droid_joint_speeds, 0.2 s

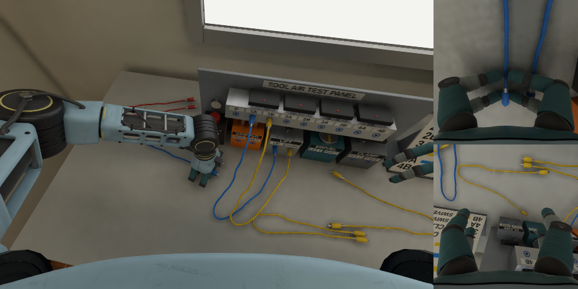R joints 115 113 -112 126 83 -97 -75, 300 -450 192, 0 0 -100, 0 100 0, 112, tips 19 -66 131, 19 66 131, -19 66 131, -19 -66 131. L joints 73 19 -109 96 70 -69 -123, 386 31 -8, 1 1 -100, 90 -44 0, 6, tips 19 10 109, 19 -12 108, -19 -13 108, -19 13 108. Torso joints 754. Base. Head 0 60. Camera 117 -1 618, 51 0 -86, 0 -100 0

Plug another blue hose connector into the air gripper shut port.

[0.00, -0.01, 0.00, -0.01, 0.00, 0.00, 0.00, 0.00, 0.000, 0.000, 0.000, 0.000, 0.000, 0.000, 0.000, 0.000, 0.000, 0.000, 0.000, 0.000, -0.01, 0.00, 0.00, -0.01, 0.00, 0.00, -0.01, 0.99, 0.000, -0.013, 0.003, 0.000, 0.012, 0.002, 0.000, -0.009, 0.000, 0.000, 0.009, 0.000, -0.001, 0.000, 0.000, 0.00, 0.00, 0.00]
